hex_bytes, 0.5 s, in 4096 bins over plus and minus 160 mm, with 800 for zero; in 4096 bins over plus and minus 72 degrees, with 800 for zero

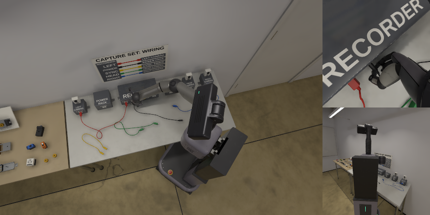R -195 1482 623, -64 76 -7, 72 63 28, 0, tips 15 30 89, 15 48 91, 5 38 53, -8 36 47. Base. Camera 1514, 1 93 38, 100 -1 0

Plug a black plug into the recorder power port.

8757EA80A800800800FFF800800800800800800800800800800800800800800800
